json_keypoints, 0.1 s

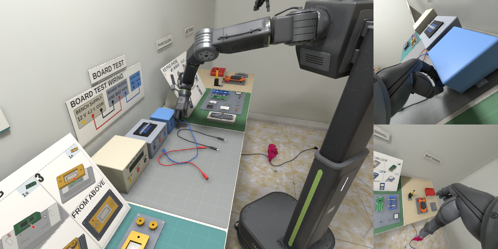R 559 -97 519, 0 0 -100, 100 0 0, 81, tips 13 -10 103, 18 89 104, 3 89 105, -11 90 102, -24 88 86. L 430 476 51, -1 0 -100, 70 -71 -1, 11, tips 13 -28 104, 21 -51 105, 9 -51 105, -9 -36 47, -18 -35 43. Base. Camera -430 884 596, 76 -39 -52, -47 -88 -1
{"right": {"points": [559.6, -97.3, 638.7, 509.2, -97.4, 518.8, 609.8, -97.5, 518.6], "thumb": [12.6, -10.3, 103.3], "index": [17.7, 89.0, 104.3], "middle": [3.3, 89.5, 105.3], "ring": [-10.5, 89.9, 102.2], "little": [-23.7, 87.8, 85.8]}, "left": {"points": [431.8, 476.8, 170.7, 441.0, 465.3, 50.6, 419.4, 487.3, 50.8], "thumb": [13.0, -27.7, 104.3], "index": [21.3, -50.8, 105.1], "middle": [9.4, -51.4, 104.6], "ring": [-8.6, -35.8, 47.1], "little": [-18.4, -35.0, 42.5]}, "base": [0.0, 0.0, 0.000]}

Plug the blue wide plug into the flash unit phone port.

{"right": {"points": [560.3, -97.1, 638.5, 509.7, -97.1, 518.6, 610.3, -97.3, 518.4]}, "left": {"points": [435.1, 478.2, 170.8, 440.8, 470.6, 50.8, 426.8, 484.9, 50.9], "thumb": [18.5, -59.8, 88.2], "index": [17.5, -34.6, 98.3], "middle": [4.4, -33.4, 94.6], "ring": [-8.9, -35.2, 46.9], "little": [-18.1, -35.0, 42.9]}, "base": [-0.1, 0.1, 0.000]}
